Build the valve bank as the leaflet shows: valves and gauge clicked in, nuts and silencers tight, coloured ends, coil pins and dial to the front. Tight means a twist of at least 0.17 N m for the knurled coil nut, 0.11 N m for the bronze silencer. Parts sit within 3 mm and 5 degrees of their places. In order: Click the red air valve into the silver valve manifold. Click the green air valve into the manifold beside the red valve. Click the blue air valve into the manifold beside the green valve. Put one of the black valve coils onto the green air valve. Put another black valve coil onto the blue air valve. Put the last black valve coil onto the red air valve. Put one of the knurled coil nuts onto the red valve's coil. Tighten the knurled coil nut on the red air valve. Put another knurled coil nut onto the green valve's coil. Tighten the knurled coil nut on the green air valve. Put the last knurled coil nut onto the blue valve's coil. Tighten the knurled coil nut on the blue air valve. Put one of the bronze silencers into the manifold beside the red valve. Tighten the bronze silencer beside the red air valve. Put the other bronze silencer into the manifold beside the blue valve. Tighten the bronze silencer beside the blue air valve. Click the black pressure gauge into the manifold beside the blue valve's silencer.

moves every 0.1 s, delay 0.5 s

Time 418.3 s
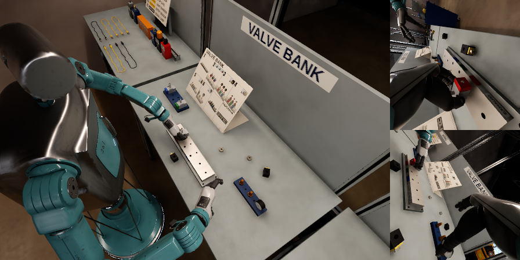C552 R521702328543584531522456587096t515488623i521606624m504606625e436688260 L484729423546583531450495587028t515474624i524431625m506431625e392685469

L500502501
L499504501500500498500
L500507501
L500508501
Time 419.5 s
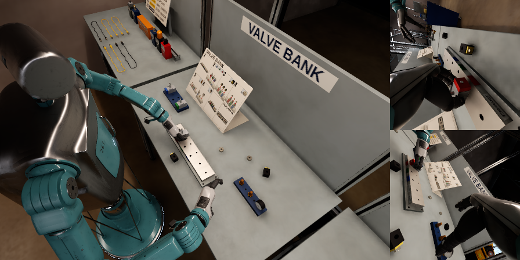C552 R521701328544584531522456587096t515488623i521606624m504606625e436688260 L484730423550581531450497587027t514474624i524432625m506432625e390686469

hold
hold
L500506502t503480494i499509497m500509497
L499500502t500499500i500500501m500501500
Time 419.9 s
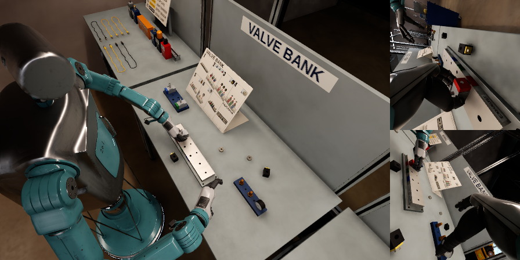C552 R521701328544584531522456587096t515488623i521606624m504606625e436688260 L484732423550581531450498587027t514475624i524432625m506432624e390687468

L500500502t500501500i500499500m500499500
L500500501t499502500i500499500m500499500
Lt499502500i500499500m500499500
L500500501t499502500i500498500m500498500
Lt500506500i500494500m500494500
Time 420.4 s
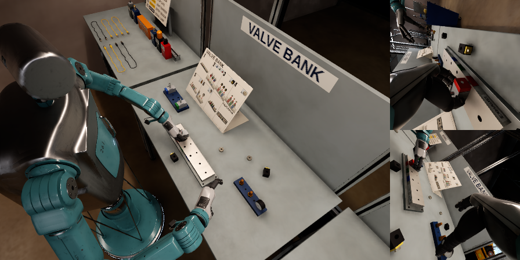C552 R521702328544584531522456587096t515488623i521606624m504606625e436688260 L484731423549582531450497587028t514475624i524432625m506432624e390687468

Lt501504500i500493500m500493500
Li500495500m500495500
Li499500500m500499500
L500498500i500502500m500501500
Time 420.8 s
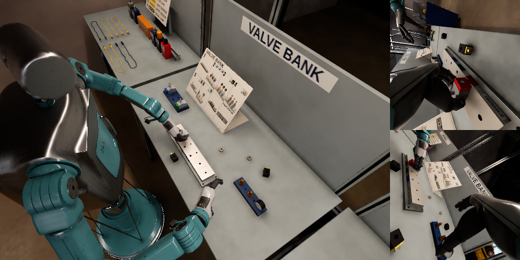C552 R521702328544584531522456587096t515488623i521606624m504606625e436688260 L484731423548582531451497587034t514478624i524429625m506429625e390686469

L499491499
L498482498
L497468498
L498458502499500500500e505490509
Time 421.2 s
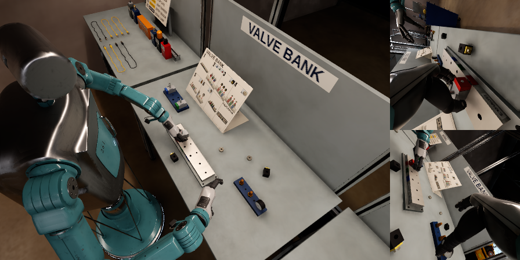C552 R521702328544584531522456587096t515488623i521606624m504606625e436688260 L484731423548582531451497587044t514482624i524423625m506423625e390686469

L504464520497503504500e507478520
L510476539494506507500e505466528
L509487553494505505500
L503494557496502502500i500499500
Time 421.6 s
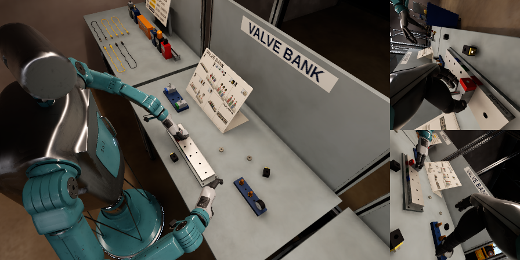C552 R521702328544584531522456587096t515488623i521606624m504606625e436688260 L483726423548582531451497587042t515482624i524425625m506424625e391685470

L494498555499499500500
L490499553501498498500t501501500m500499500
L490502553502498498500
L491504553501498498500
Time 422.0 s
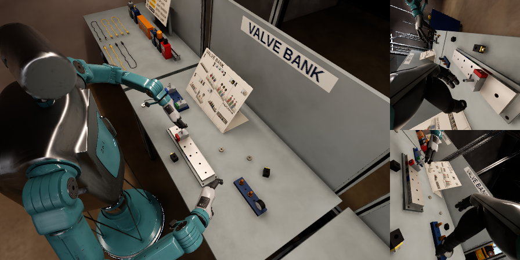C552 R521702328544584531522456587096t515488623i521606624m504606625e436688260 L485712436545587522456500590042t515482624i524425625m506424625e392672481

L491507552501497497500
L490511549502497497500
L490521539503497497500
L492530527503497497500
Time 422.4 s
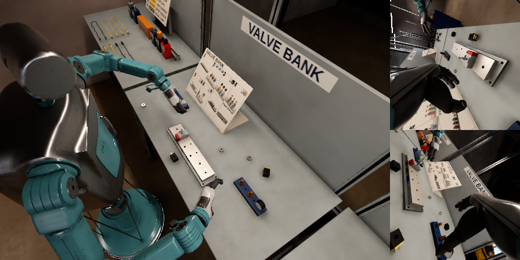C552 R521702328544584531522456587096t515488623i521606624m504606625e436688260 L482711457546586523455500589043t515482624i524424625m506424625e384663487

L495530513
L497523503501499499500
L499512499
hold
